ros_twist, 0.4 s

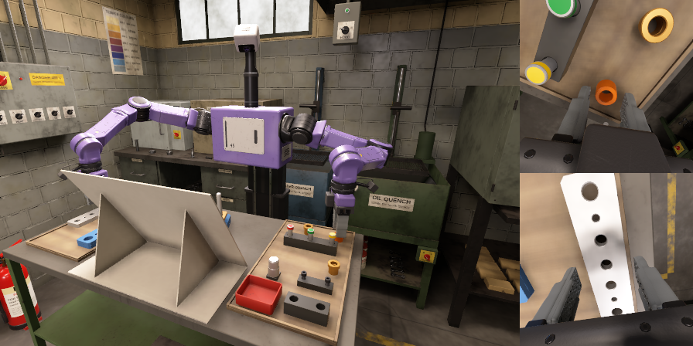R 573 -359 54, -1 0 -100, 6 -100 0, 66. L 372 466 46, 0 0 -100, -93 -38 0, 40. Base. Camera 1122 577 453, -85 -43 -30, -45 89 -1

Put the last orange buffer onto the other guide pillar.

right_twist: {linear: {x: 0.000, y: 0.000, z: 0.000}, angular: {x: 0.00, y: 0.00, z: 0.00}}
right_gripper: {position: 0.066}
left_twist: {linear: {x: 0.000, y: 0.001, z: -0.030}, angular: {x: 0.00, y: 0.00, z: 0.00}}
left_gripper: {position: 0.040}
cmd_vel: {linear: {x: 0.000, y: 0.000}, angular: {z: 0.000}}
